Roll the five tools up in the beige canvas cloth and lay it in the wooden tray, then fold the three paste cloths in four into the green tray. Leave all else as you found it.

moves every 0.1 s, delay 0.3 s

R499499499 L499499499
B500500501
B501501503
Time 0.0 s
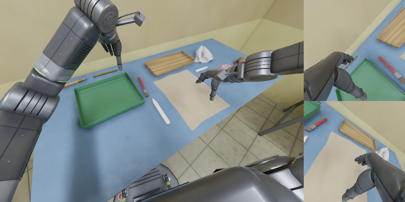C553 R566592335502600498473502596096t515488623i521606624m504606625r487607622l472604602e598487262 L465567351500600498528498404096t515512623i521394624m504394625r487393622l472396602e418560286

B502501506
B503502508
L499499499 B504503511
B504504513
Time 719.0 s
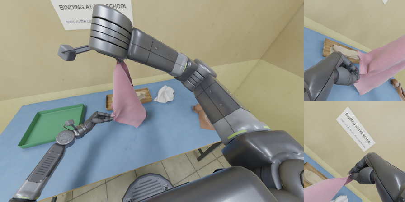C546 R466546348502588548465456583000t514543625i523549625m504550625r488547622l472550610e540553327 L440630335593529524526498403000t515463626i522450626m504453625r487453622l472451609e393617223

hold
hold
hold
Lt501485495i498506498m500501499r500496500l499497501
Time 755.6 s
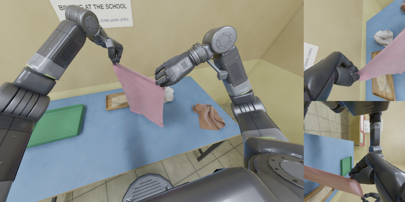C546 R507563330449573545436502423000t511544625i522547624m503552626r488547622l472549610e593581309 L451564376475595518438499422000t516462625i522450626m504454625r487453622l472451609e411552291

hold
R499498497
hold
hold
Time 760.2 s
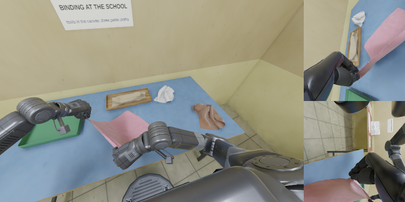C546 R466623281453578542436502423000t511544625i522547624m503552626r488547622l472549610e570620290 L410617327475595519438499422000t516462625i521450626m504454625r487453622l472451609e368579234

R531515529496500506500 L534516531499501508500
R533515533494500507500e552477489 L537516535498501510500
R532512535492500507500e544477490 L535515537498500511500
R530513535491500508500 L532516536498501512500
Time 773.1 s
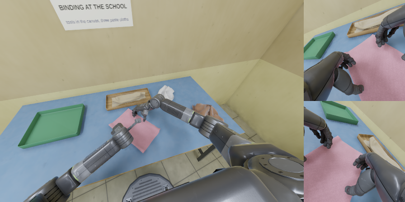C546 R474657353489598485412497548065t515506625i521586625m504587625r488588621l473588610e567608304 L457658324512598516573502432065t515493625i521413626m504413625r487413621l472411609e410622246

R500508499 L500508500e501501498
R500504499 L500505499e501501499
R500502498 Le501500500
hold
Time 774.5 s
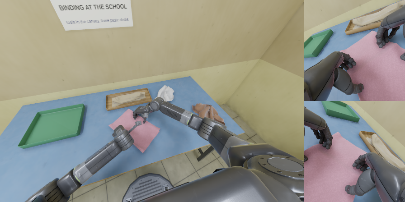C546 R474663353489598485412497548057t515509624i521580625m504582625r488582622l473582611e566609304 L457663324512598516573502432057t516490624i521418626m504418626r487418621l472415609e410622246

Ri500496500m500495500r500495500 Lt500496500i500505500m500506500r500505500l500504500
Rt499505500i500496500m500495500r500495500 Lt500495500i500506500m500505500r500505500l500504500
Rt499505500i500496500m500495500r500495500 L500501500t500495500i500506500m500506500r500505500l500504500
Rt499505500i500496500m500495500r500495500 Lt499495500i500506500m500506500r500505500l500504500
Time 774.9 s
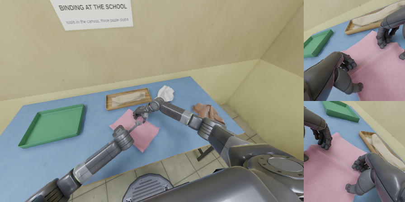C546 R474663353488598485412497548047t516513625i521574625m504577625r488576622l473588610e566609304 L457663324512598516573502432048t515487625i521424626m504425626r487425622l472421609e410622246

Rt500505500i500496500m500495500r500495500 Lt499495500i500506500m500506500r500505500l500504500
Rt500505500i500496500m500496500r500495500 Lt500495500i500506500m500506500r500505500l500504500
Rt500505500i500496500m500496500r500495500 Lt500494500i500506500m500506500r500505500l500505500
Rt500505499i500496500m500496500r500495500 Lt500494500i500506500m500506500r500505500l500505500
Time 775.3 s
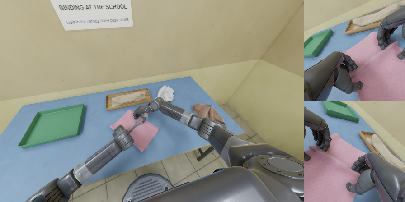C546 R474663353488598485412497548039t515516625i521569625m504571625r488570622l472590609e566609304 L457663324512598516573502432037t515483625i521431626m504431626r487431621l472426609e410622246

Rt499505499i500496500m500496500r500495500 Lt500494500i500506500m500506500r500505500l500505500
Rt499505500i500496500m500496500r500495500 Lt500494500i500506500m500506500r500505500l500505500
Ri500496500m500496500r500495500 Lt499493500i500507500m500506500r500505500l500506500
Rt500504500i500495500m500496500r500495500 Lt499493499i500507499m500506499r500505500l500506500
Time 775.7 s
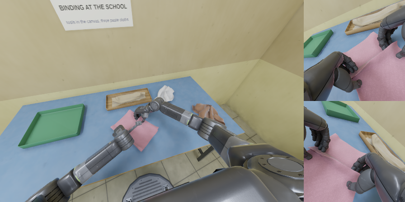C546 R474663353488598485412497548029t515521624i521564625m504567625r488565622l472590609e566609304 L457663324512598516573502432025t516478625i521438626m504438626r487437621l472431609e410622246

Rt500505500i500495500m500496500r500495500 Lt500493499i500507499m499506499r500505500l501506500
Rt500505500i500495500m500496501r499495500 Lt500493500i500506500m499506500r500505500l501506500
Rt500505500i500495500m500496501r499495500 Lt500495500i500505500m500505500r500505500l500506500
Rt500505500i500495500m500496500r500495500 Lt500495500i500505499m500505500r500505500l500506500
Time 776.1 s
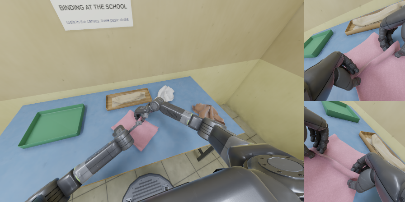C546 R474663353488598485412497548020t515525624i521559625m504562625r488559621l472590609e566609303 L457663324512598517573503432011t515471624i521446625m504444625r487443622l472439610e410622246

Rt500505500i500494500m500495500r500495500 Lt500493499i500505498m500501499r500505500l500506500
Rt500505500i500494500m500495500r500495500 Lr500505500l500506500
Rt500506500i500494499r500495500 Lt500495499i500502500m500502499r500504500l500505499
Rt500506499i500495498m499495500r500495500 Lt500491498i499504499m500504499
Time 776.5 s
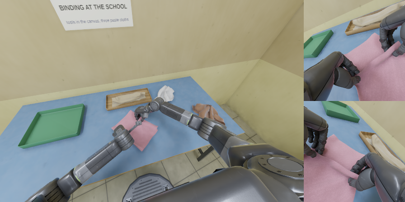C546 R474662353488598485412497548010t515530625i521554626m505557625r488554622l472590609e566609304 L457663324512598517573503432004t516468625i521450625m504447626r487449622l472446610e410622246

Rt500508499m499495500r500496500 Lt500488496i499507498m501506498
Rt500503499m500495500r500497500 Lt500487496
Rt500506498i500498499m500499499 Li499507497
Rt500511497i500496499m500498499 Lm500506498
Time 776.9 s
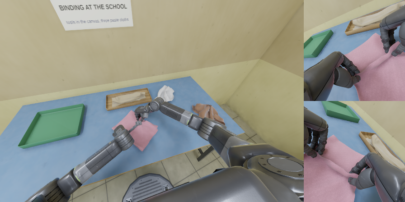C546 R474662353488598485412497548005t515531625i521550625m504553626r487549622l472590609e566609304 L457663324512598517573503432003t516466625i521450626m504446626r487452622l472451609e410622246

Rt501515496i499494498m500498498
hold
hold
hold
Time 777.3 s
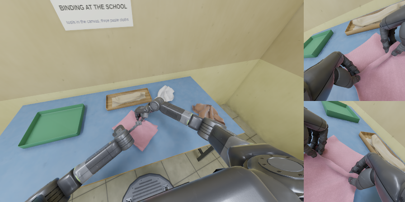C546 R474662353488598485412497548003t515532625i521549625m504552625r488548622l472590609e566609304 L457663324512598517573503432002t516466625i521450625m504447626r487453622l472451609e410622246

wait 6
R502500500t501516495i500493497 L499498498t501486495i499508497
R502496500t502518494i500492497m501496498 L499495498t501484495i499509497m500506497
R502491500 L499490499
R501486500 L500486499
R500483500i498492497 L499483499t501484494i500510496m501506497
R500483500 L499484499
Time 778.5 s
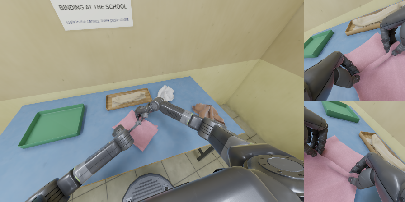C546 R474662353489598485412497548002t515534625i522549625m504552625r487548622l472590609e566609304 L457662324512598516573502432002t515465625i520450625m504447626r487453622l472451609e410622246

R501485500 L499485499
R501487500 L500488499
R501490500 L500490499
R500493499 L500493499
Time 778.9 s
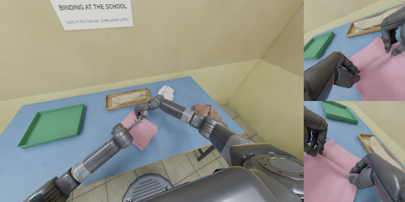C546 R474656353489598485412497548001t515534625i521549625m505551625r488547622l472590609e568607305 L457656324512598516573502432001t516465624i522450625m504448626r487453622l472451609e410621247

R500496499
hold
hold
hold
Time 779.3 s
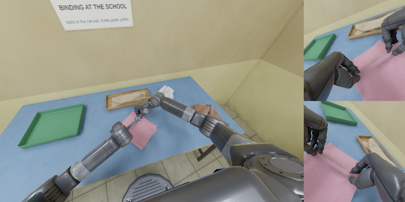C546 R475653353489598484412497548001t515534625i521549625m505551625r488547622l472590609e568607305 L457653324512598516573502432001t516465624i522451625m504448626r487453622l472451609e410621248

R500492499 L500492499e498497504
R499485499 L500483499e498496507
R500475500501500501500 L500473499501500501500e499494510
R500471499 L501469499e501494512
R500467499501500501500i499492497 L501466500501500501500e501493514
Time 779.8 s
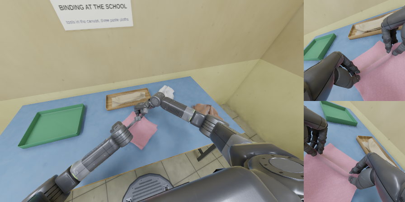C546 R475652353489598484412498548001t515534625i521549625m505551625r488547622l472590609e568606305 L457652324512598516573502432001t516465624i522451625m504448626r487453622l472451609e410621248

R500467499501501501500 L499466501501501501500e500492514
R500467499501502502500 L496467502502502502500e497491513
R500468500502503502500 L494467502502504503500e493489512
R499468501502505502500 L492469503502506503500
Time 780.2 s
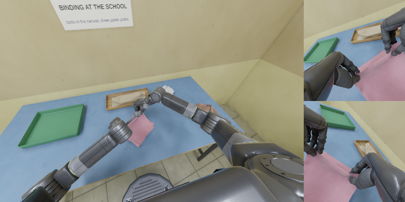C546 R474640353487598486413496548001t515534625i521549625m505551625r488547622l472590609e570602308 L457639324511598517573504432001t516465624i522451625m504448626r487453622l472451609e409617254

R498468501502507502500 L490470505502507503500
R496470502502509503500 L487472508502508503500
R494473503503510503500 L485475511503509503500
R491478505503510502500 L482480514503511502500
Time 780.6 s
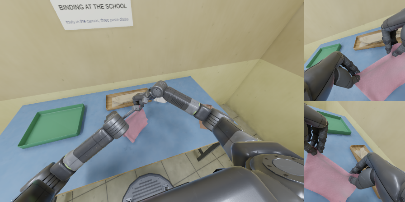C546 R474627354484598489415492553001t515534625i520549625m505551625r488547622l472590609e572599310 L455627326509598520569508428001t516465624i522451625m504448626r487453622l472451609e406613258

R488483506503511502500 L480485516503512501500t500483495
R486486506503512502500e487497505 L477488518502512501500
R485487506503512501500e485498505 L477489520503512502500
R485487507503512501500 L476488521503512502500
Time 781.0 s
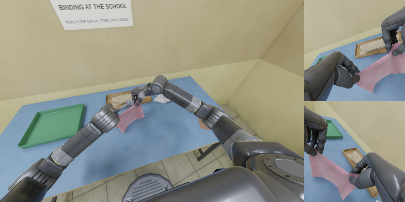C546 R471618356479598495424487563001t515534625i520549625m505551625r488547622l472590609e569599311 L449618331508597522558513420001t516465624i522451625m504448626r487453622l472451609e399608258

R485489507503512501500 L477488521503512501500
R485489507503512502500 L476487521503512501500e479483493
R484490507503512502500 L477488521503513501500
R484489507503513502500 L476488521503513502500
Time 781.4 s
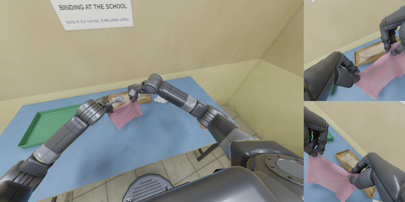C546 R466613359477597502436483575001t514534625i520549625m505551625r488547622l472590609e563598313 L440614339510597523544517412001t516465625i522450626m504448626r487453622l472451609e391602256

R484489507502513501500 L477488521503512501500
R486490507502511501500 L478489519503510501500
R489491506502509501500 L482491516503509501500
R493493504502507501500 L487493511502507501500
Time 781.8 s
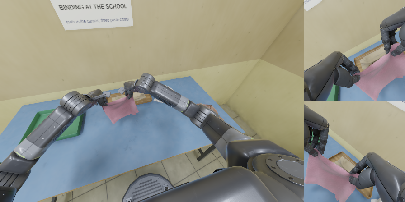C546 R460609363476596510450479584001t514534625i520549625m505551625r488547622l472590609e554599314 L431610347512596525528521406001t516465625i522450626m504448626r487453622l472451609e385596254

R496494502502505501500 L492494508501505500500
R499497501
L499498501
hold
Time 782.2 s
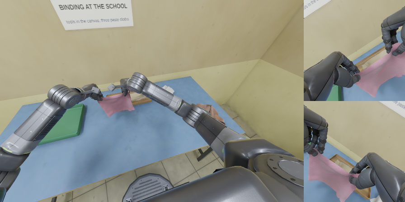C546 R456606366476596514460477589001t514534625i520549625m505551625r488547622l472590609e548598314 L424607353514596526517523404001t517465625i522450626m504448626r487453622l472451609e383592254

hold
hold
hold
hold
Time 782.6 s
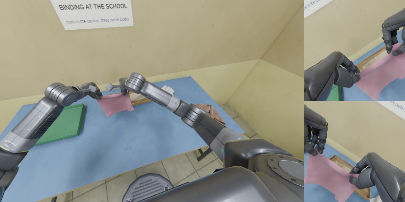C546 R455606366476596516461476589001t514534625i520549625m505552625r488547622l472590609e548598314 L423606354515595526515524404001t517465625i522450626m504448626r487453622l472451609e382592254

hold
hold
hold
hold
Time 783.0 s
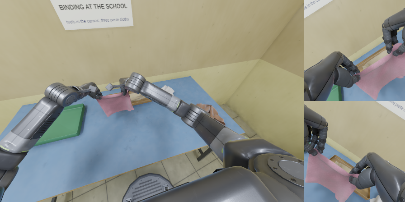C546 R455606366476596516461476589001t514534625i520549625m505551625r488547622l472590609e548598314 L423606354515595526516524404001t517465625i522450626m504448626r487453622l472451609e382592254

hold
hold
hold
hold
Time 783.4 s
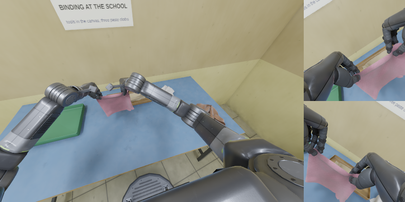C546 R455606366476596516461476589001t514534625i520549625m505551625r488547622l472590609e548598314 L423606354515595526516524404001t517465625i522450626m504448626r487453622l472451609e382592254

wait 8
B500504500
B500511500
B500519500
B500527500
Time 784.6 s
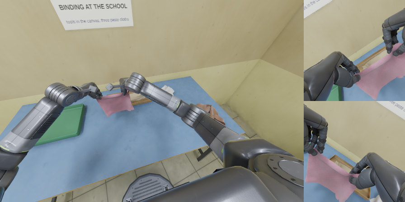C546 R455606366476596515461476589001t514534625i520549625m505551625r488547622l472590609e547598314 L423606354514596526516524404001t517465625i522450626m504448626r487453622l472451609e382592254

R497499498500500499500 B500535500
B500542500
B500548500
B500553500
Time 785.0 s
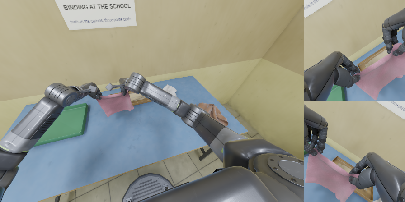C546 R455606366476596515461476589001t514534625i520549625m505551625r488547622l472590609e547598314 L423606354514596526516524404001t517465625i522450626m504448626r487453622l472451609e381592253

B500558500
B500562500
B500565500
B499566500
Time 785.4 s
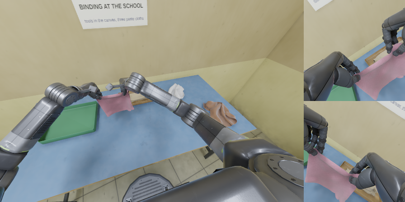C546 R455606366476596515461476589001t514534625i520549625m505551625r488547622l472590609e547598314 L423606354514596526516523404001t517465625i522450626m504448626r487453622l472451609e382592254

B499568500
B500568500
B500566501
B500563501
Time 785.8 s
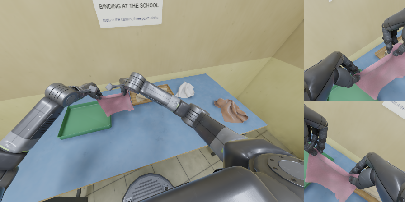C546 R455606366476596515461476589001t514534625i520549625m505551625r488547622l472590609e548598314 L423606354515596526516523404001t517465625i522450626m504448626r487453622l472451609e382592254

L502499500500500501500 B500560500
B500556500
B500551500
B500546500
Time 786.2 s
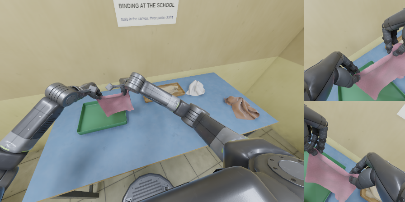C546 R455606366476596515461476589001t514534625i520549625m505551625r488547622l472590609e548598314 L423606354514596526516524404001t517465625i522450626m504448626r487453622l472451609e383592254

L502498499 B500539500
B500531500
B500523500
B500515500
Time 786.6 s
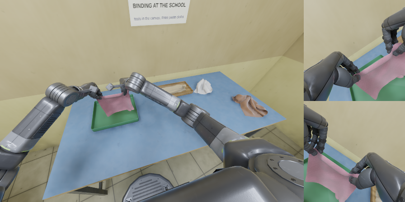C546 R456606366476596515461476589001t514534625i520549625m505551625r488547622l472590609e549598314 L424606354514596526516524404001t517465625i522450626m504448626r487453622l472451609e384592254

B500508500
hold
hold
hold
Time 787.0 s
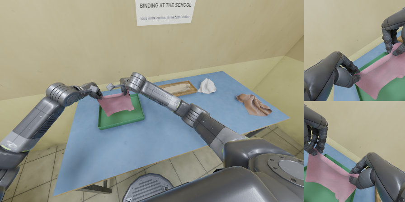C546 R456606366476596515461476589001t514534625i520549625m505551625r488547622l472590609e549598314 L424606354514596526516524404001t517465625i522450626m504448626r487453622l472451609e384592255

hold
hold
hold
hold
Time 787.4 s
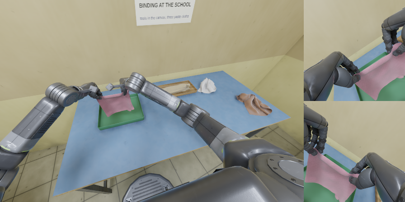C546 R455606366476596515461476589001t514534625i520549625m505551625r488547622l472590609e547598314 L423606354514596526515524404001t517465625i522450626m504448626r487453622l472451609e382592254

hold
hold
R501499499
hold
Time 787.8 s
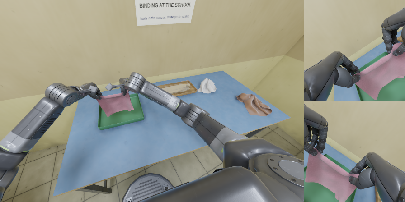C546 R455606366476596515461476589001t514534625i520549625m505551625r488547622l472590609e548598314 L423606354514596526516524404001t517465625i522450626m504448626r487453622l472451609e382592254

hold
hold
hold
hold
hold
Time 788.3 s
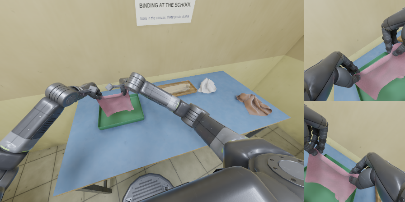C546 R455606366476596515461476589001t514534625i520549625m505552625r488547622l472590609e548598314 L423606354514596526516524404001t517465625i522450626m504448626r487453622l472451609e382592254

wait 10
R501499500 L501499500
R500499504 L500499504
R499500510501500500500 L499500509
R498501516 L497501515501500500500
R497501520501500501500 L496502520
R496500522501500501500 L495502521502500501500
R496500522 L495502521
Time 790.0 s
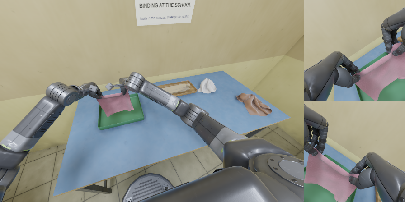C546 R454606369476596516461476589001t514534625i520549625m505552625r488547622l472590609e546597315 L423607357514596526516524404001t517465625i522450626m504448626r487453622l472451609e384592256

R496501522502500500500 L495502521
R495501522 L495500522501500501500
R495501522502500501500 L495501522502500501500
R495501522 L495501522
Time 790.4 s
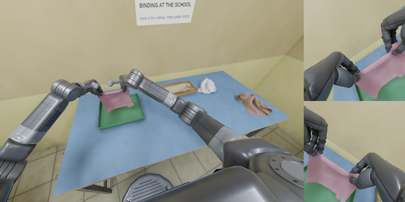C546 R452607377476596516461475589001t514534625i520549625m505552625r488547622l472590609e543594316 L421608365514595527515525404001t517465625i522450626m504448626r487453622l472451609e387591261

R496502522 L495502522
R495501521502501501500 L495502522501500501500
R496502521 L495502522502500501500
R496501520 L495503521502500501500
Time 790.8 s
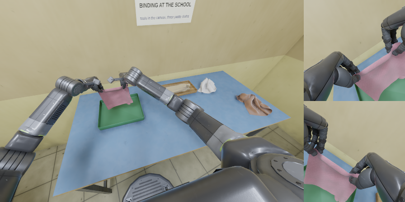C546 R450608385475595518461473588001t514534625i520549625m505552625r488547622l472590609e540592316 L419609373513595529515527405001t517465625i522450626m504448626r487453622l472451609e390590265

R496504520502500500500 L496505520
R496508518 L496508518502500501500
R496511517503500501500 L496512516503500501500
R496513515 L496513515
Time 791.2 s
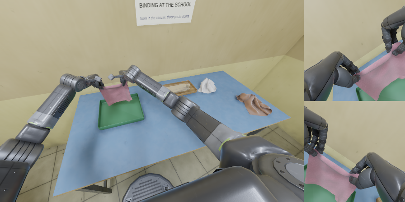C546 R448610395475595519462472588001t514534625i520549625m505552625r488547622l472590609e534588317 L416611383513595530514528405001t517465625i522450626m504448626r487453622l472451609e396588272

R498515511503500501500 L497515511502500501500
R500515505 L499515506502500501500
R502517497 L501516496
R504516490 L503516489
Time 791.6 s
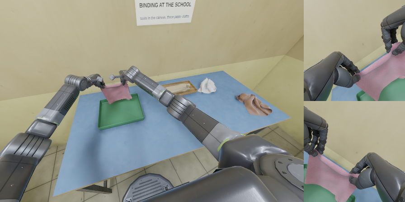C546 R446614401474594522462470587001t514534625i520549625m505552625r488547622l472590609e530586317 L414615390512594532514530406001t517465625i522450626m504448626r487453622l472451609e399588274

R505518485e511514496 L504517484
R506516484 L504517483
R506517483501500500500 L505517482501500500500e493513485
R507516483502500501500 L504516482502500500500e493513484
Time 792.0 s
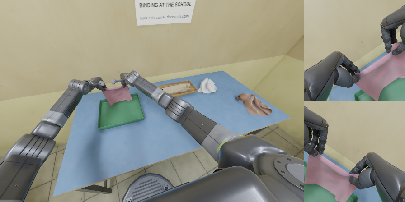C546 R446621401474594523462468587001t514534625i520549625m505552625r488547622l472590609e529589315 L414622390511593534514532406001t517465625i522450626m504448626r487453622l472451609e400591273

R507516482502500501500 L504517482e495514483
R507515483502500501500 L505515482502500501500e497514484
R507516483502500500500 L506515483e498514485
R507516483502500500500 L506515483502500501500e499514485
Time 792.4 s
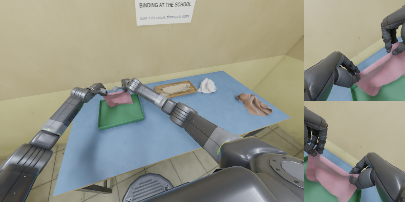C546 R448628394473593525462466586001t514534625i520549625m505552625r488547622l472590609e536598312 L416630383512593535514534407001t517465625i522450626m504448626r487453622l472451609e397598265

R507516483502500500500 L506516483e499514484
R506514484 L505515483502500501500e500513484
R505514485501500501500 L505514485e501512486
R504512487502500501500 L505511487502500501500e501510488
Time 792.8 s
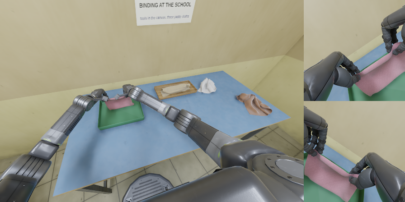C546 R450635388473592527463464585001t514535625i520549625m505552625r488547622l472590609e540605308 L418637376511592538514536408001t517465625i522450626m504448626r487453622l472451609e396604259

R504509489 L504508491
R503505492 L503506493501500500500
hold
R501500498
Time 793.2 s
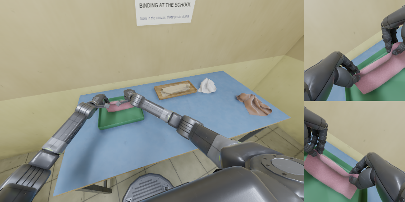C546 R451641383472591530463461584001t514535625i520549625m505552625r488547622l472590609e543610304 L420642371510591540513538409001t517465625i522450626m504448626r487453622l472451609e396608254

hold
hold
R501499499
hold
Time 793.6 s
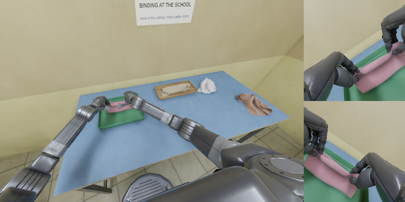C546 R452642381472591530463461584001t514535625i520549625m505552625r488547622l472590609e544611304 L420643370510591540513539409001t517465625i522450626m504448626r487453622l472451609e396609253

R502499499
L502498499
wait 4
R502498496 L501499496
R503498492501500500500 L502499492501500501500
R505498488 L503499487
R505498485502500501500 L505499484502500500500
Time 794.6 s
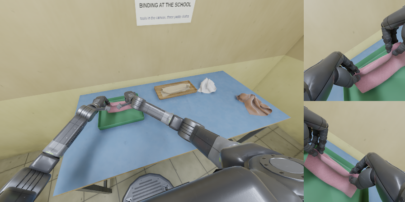C546 R452642381472591530463461584001t514535625i520549625m505552625r488547622l472590609e544611304 L420643370510591540513539409001t517465625i522450626m504448626r487453622l472451609e396609253

R506498483502500501500 L505497483502500500500
R506499483 L505498483
R506499483502500500500 L505498483501500501500
R506499484 L505499483502500501500
